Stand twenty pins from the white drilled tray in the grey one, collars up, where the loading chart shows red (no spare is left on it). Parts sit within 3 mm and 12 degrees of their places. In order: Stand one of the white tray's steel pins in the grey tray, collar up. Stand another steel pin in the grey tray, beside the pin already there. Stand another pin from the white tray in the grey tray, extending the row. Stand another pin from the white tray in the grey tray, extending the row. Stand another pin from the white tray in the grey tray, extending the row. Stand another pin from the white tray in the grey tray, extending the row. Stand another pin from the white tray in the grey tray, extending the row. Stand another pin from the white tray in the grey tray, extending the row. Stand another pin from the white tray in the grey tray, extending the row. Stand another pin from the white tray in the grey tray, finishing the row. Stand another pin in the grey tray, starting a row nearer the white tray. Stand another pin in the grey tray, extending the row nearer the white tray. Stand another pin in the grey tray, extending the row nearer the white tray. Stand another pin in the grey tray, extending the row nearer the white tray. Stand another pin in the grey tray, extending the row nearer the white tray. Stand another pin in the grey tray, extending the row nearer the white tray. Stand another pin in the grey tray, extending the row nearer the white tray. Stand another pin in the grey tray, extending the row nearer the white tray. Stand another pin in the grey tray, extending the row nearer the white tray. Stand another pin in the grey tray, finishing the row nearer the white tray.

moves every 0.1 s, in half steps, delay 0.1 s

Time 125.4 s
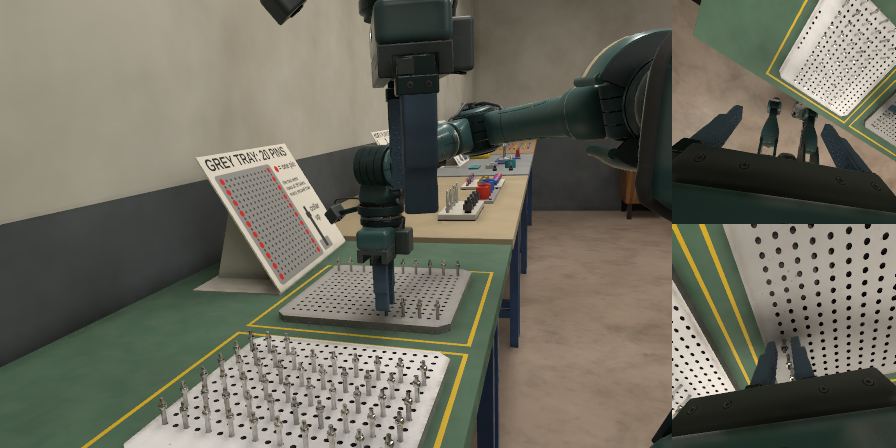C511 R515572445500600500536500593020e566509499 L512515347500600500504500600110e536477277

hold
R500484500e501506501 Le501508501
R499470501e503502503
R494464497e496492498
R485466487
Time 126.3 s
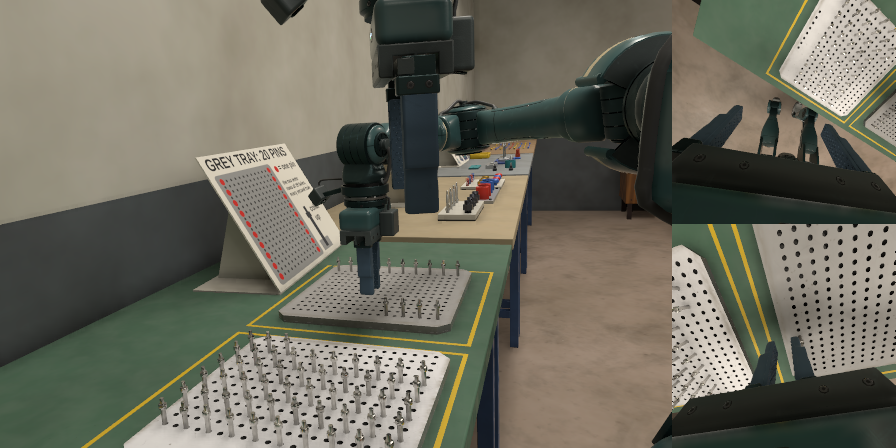C511 R505563437500600500536500593020e554508491 L512515347500600500504500600110e536477277

R414500433
R411502433
R422502442
R438504451
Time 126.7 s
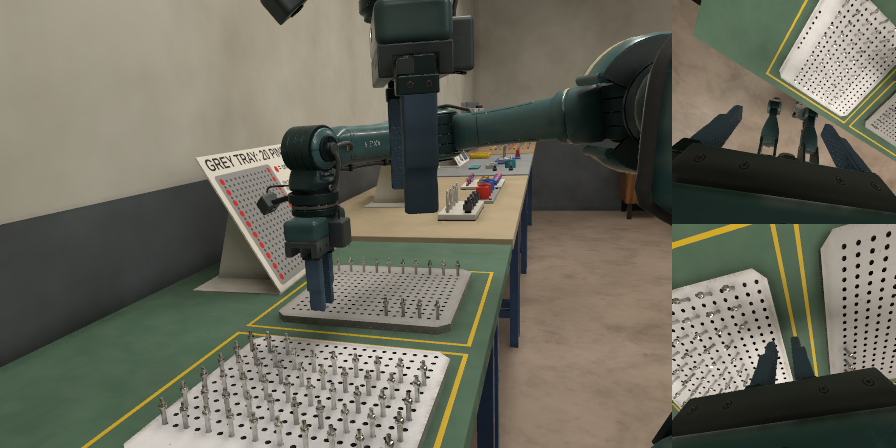C511 R487563423500600500536500593020e538509474 L512515347500600500504500600110e536477277

R458510466
R477514481
R491512490
R497506497
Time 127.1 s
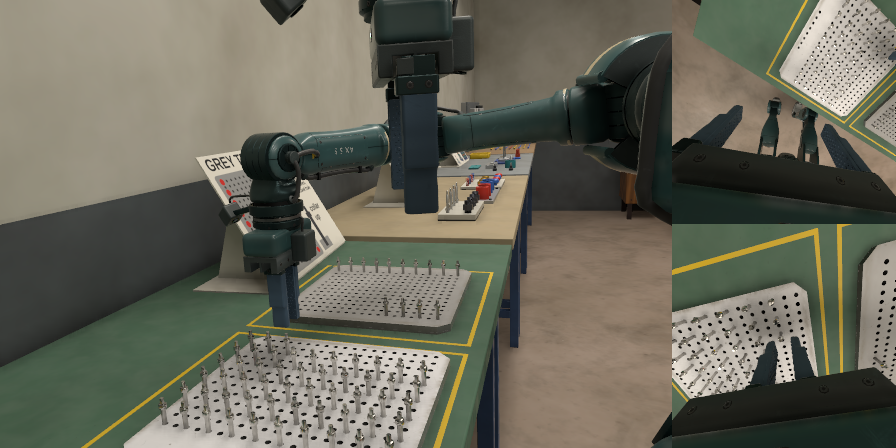C511 R479565416500600500536500593020e534510466 L512515347500600500504500600110e536477277

R500504500500502500500
hold
hold
hold
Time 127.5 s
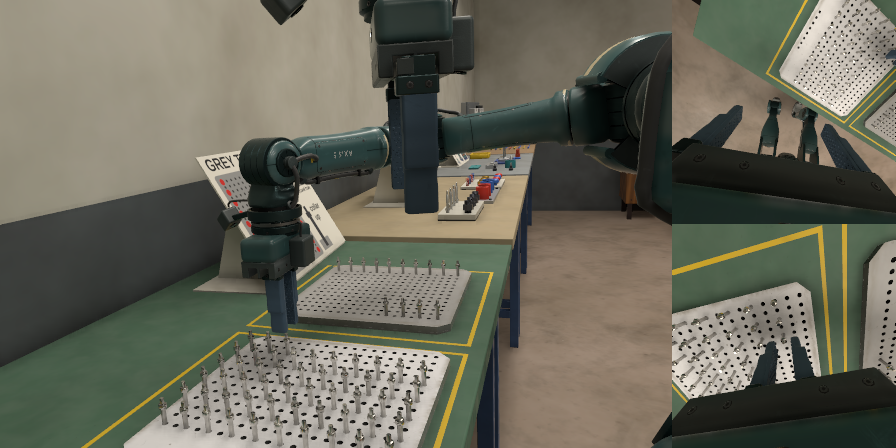C511 R479566416500600500537500593020e534510466 L512515347500600500504500600110e536477277

R500516500
R500530500500500500495
R500528500
R500518500
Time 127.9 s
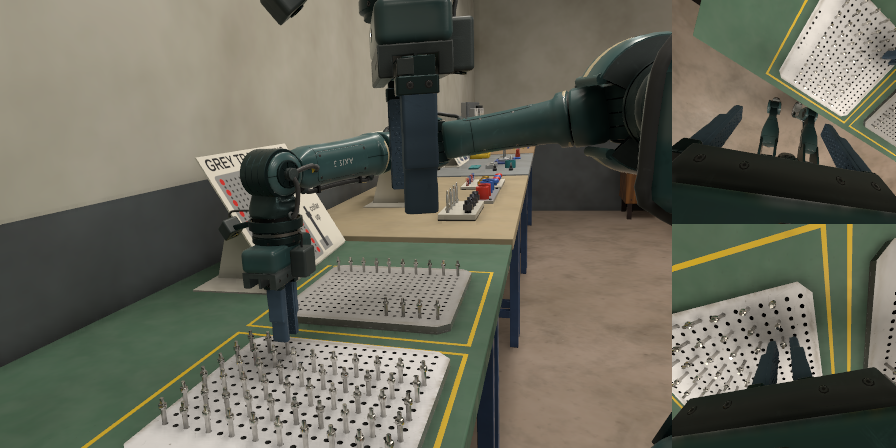C511 R479571416500600500537500593015e534512466 L512515347500600500504500600110e536477277

R501510499
hold
hold
R500498500500500500485
hold
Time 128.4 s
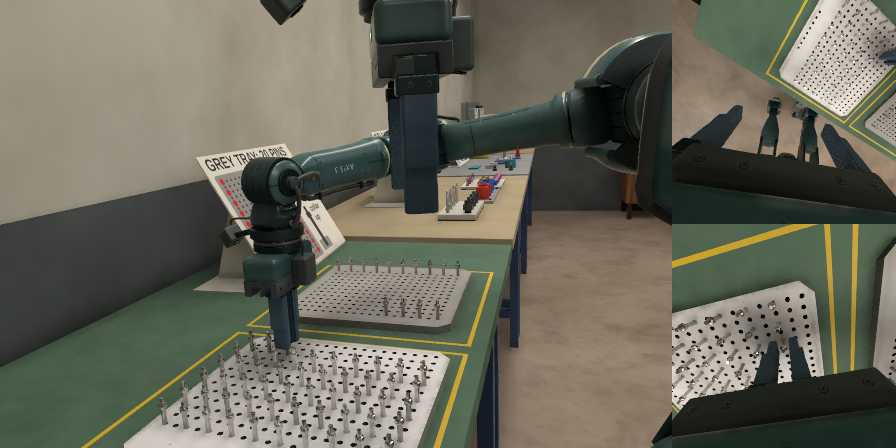C511 R479572415500600500537500593015e534513466 L512515347500600500504500600110e536477277

hold
hold
hold
hold
R500488500
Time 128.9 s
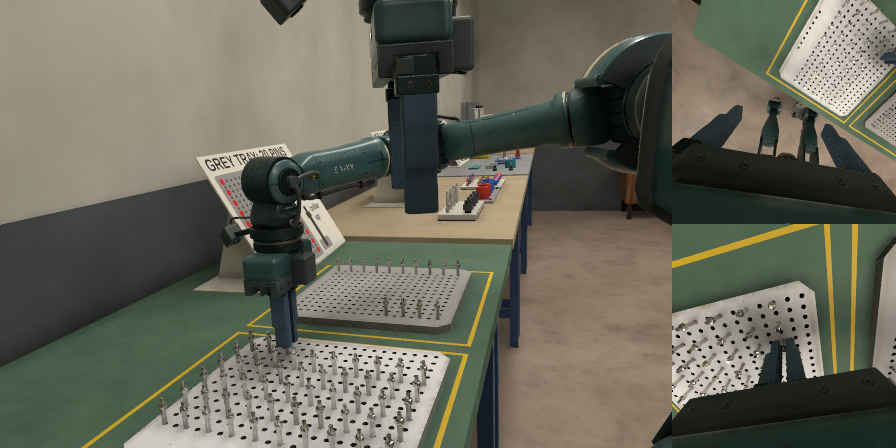C511 R479572415500600500537500593007e534513466 L512515347500600500504500600110e536477277

R501474501
R504460504
R508452509
R519454521500500500500
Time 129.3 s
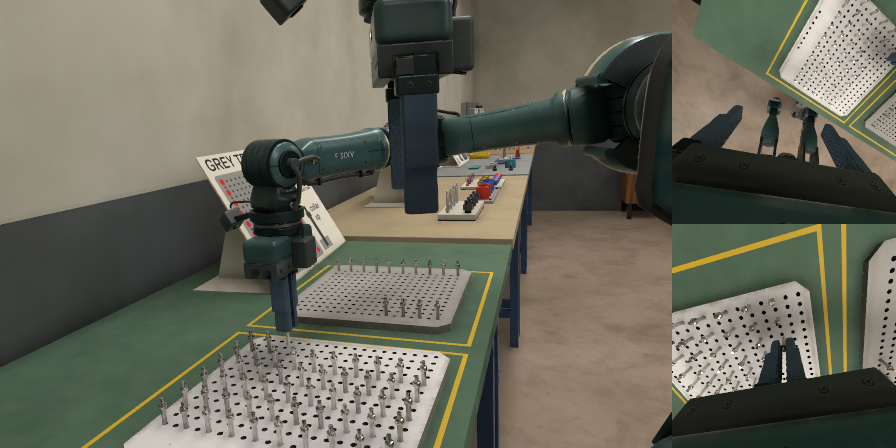C511 R480564417500600500537500593007e535509468 L512515347500600500504500600110e536477277

R531466534
R546478553
R558490566
R566496575
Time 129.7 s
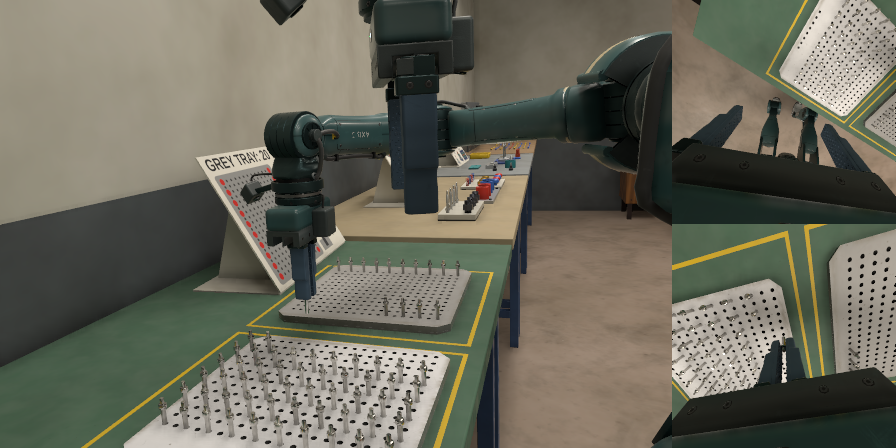C511 R489558428499600500537500593007e543507480 L512515347500600500504500600110e536477277

R569502572
R571510571
R568518565501498499500
R550530549
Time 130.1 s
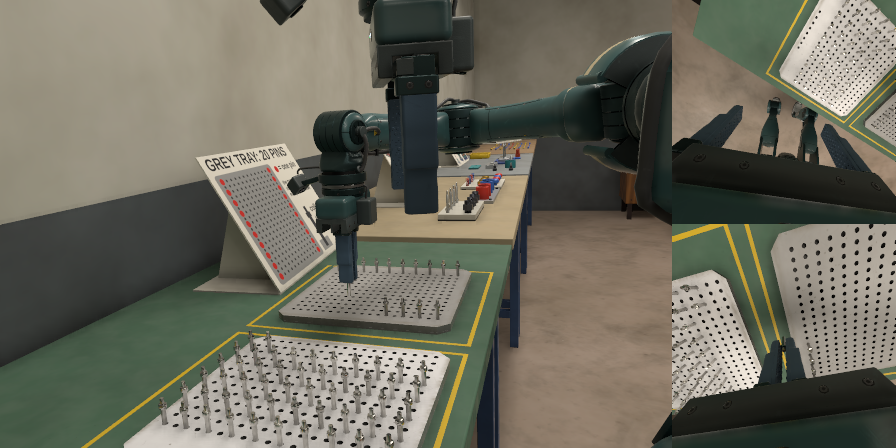C511 R505560443499600500536500593007e559507495 L512515347500600500504500600110e536477277

R531540531
R515538516499500499500
R503526506
R499514501
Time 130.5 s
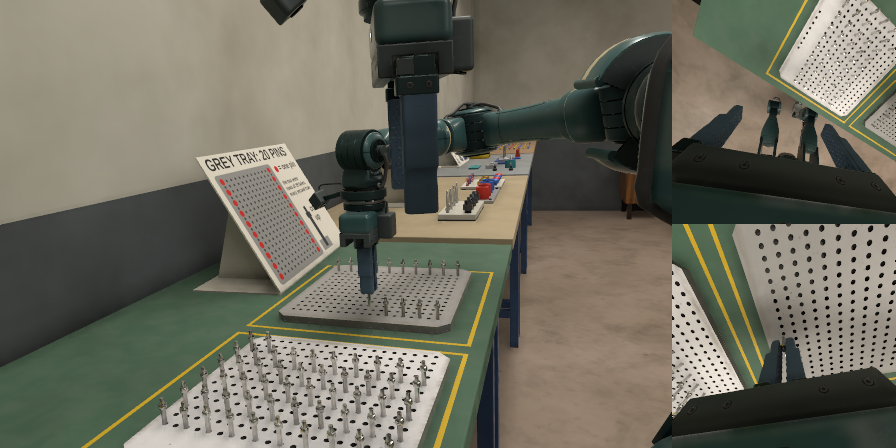C511 R509567448500600500536500593007e564509498 L512515347500600500504500600110e536477277

R499508499
Re497492500
hold
hold
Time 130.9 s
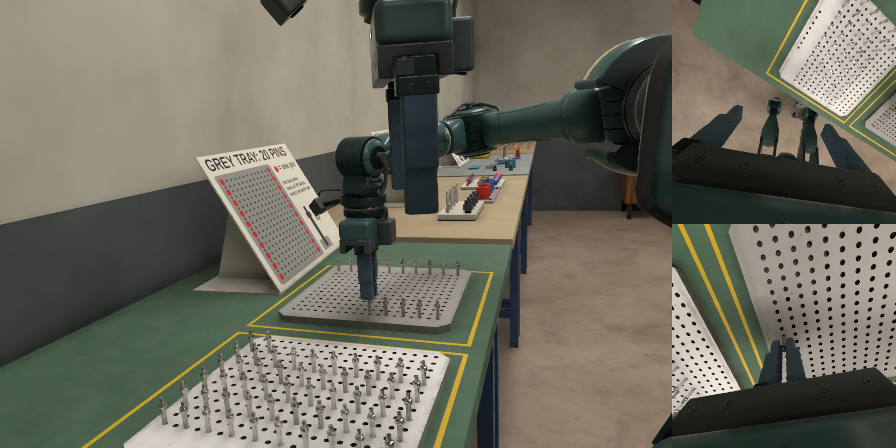C511 R509569448500600500536500593007e564509498 L512515347500600500504500600110e536478278

hold
R501502499
R501504499
R501508501
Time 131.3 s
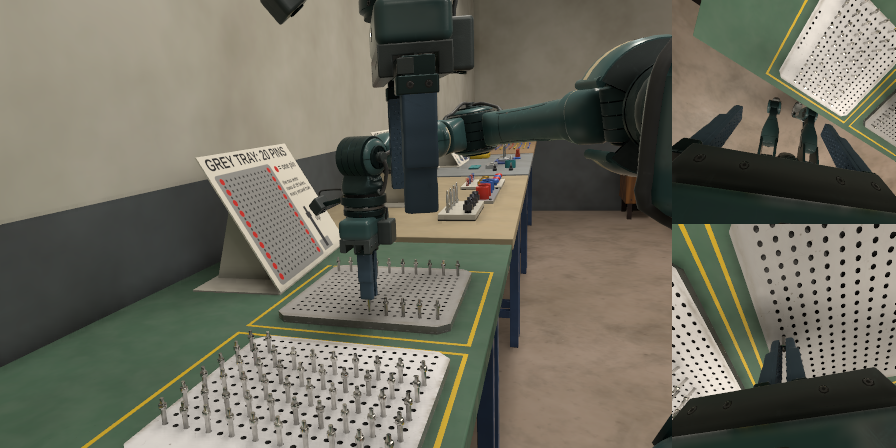C511 R509569447500600500536500593007e564509498 L512515347500600500504500600110e536478278

R501510501
R499506501
R499506501
hold
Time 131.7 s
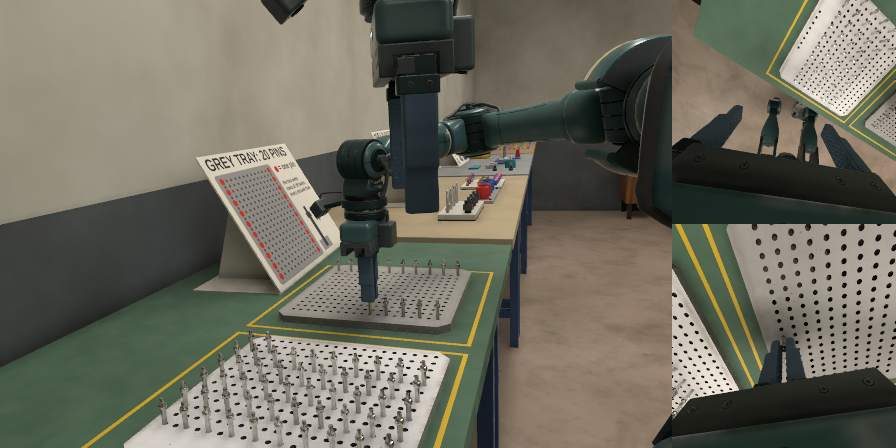C511 R509570448500600500536500593007e564509498 L512515347500600500504500600110e536478278

hold
R500498500
R499492501
R499490501
R500492500
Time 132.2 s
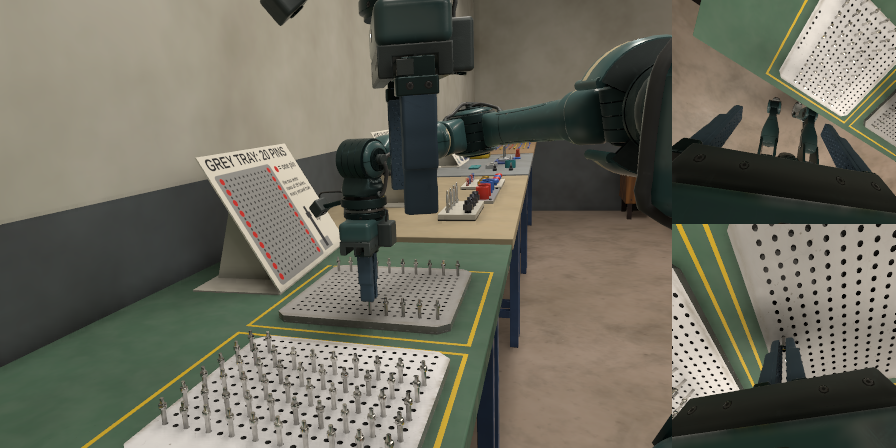C511 R509569448500600500536500593007e564509498 L512515347500600500504500600110e536478278

hold
hold
hold
R500504500
R499508499
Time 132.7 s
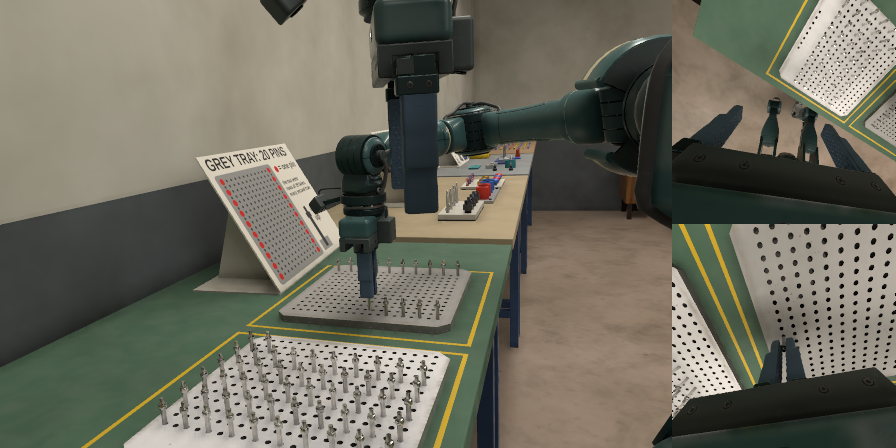C511 R509568448500600500536500593007e564509498 L512515347500600500504500600110e536478278

R500510500
R500510500
hold
R500502500
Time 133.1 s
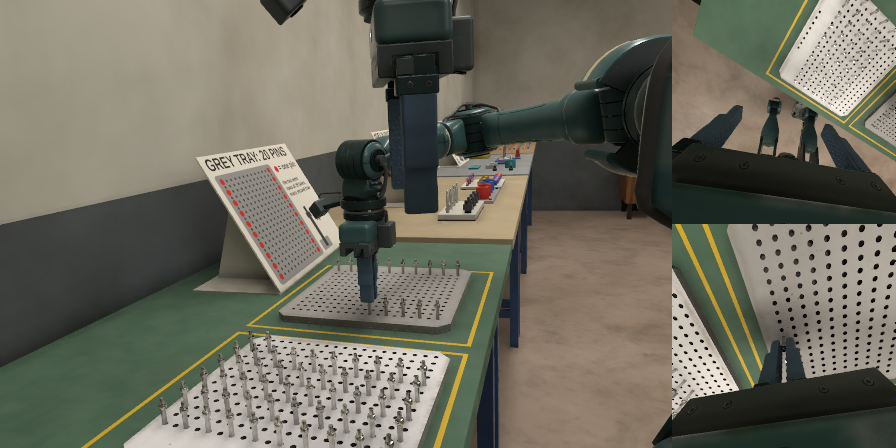C511 R509570448500600500536500593007e564509498 L512515347500600500504500600110e536478278

R501502501
hold
R500500500
hold
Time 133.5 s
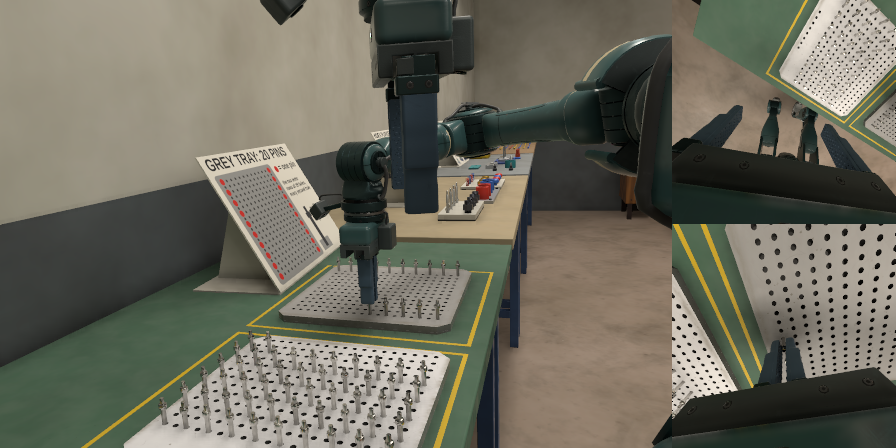C511 R509571448500600500536500593007e564509498 L512515347500600500504500600110e536478278

hold
R500504500
R500508500500500500514
R499506499500500500513
hold
R500500500
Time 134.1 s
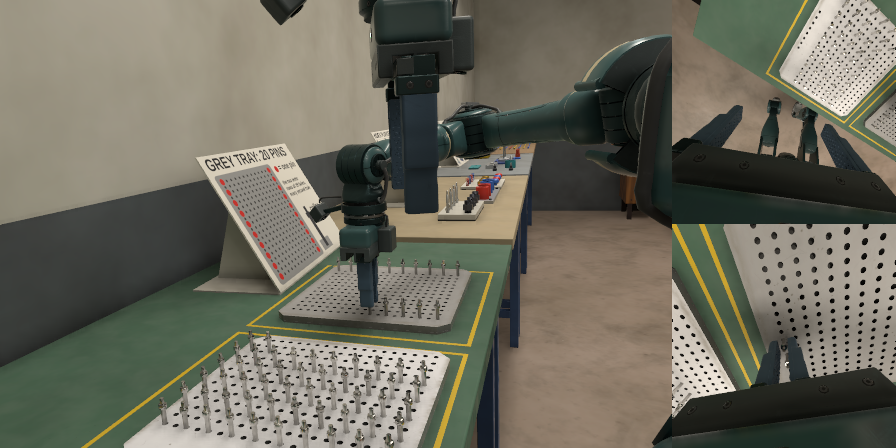C511 R509572447500600500536500593020e564510498 L512515347500600500504500600110e536478278

hold
hold
hold
R500486500
R500472500
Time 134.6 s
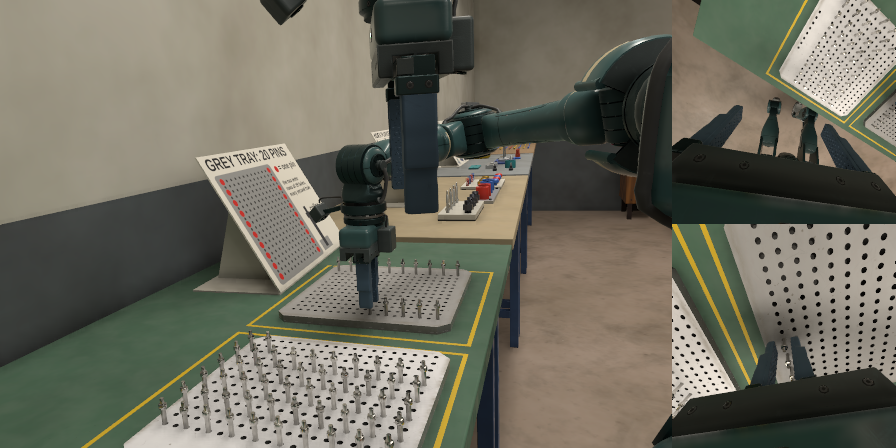C511 R509570448500600500536500593020e564509498 L512515347500600500504500600110e536478278

R496466496
R489468491
R473476479
R455484466
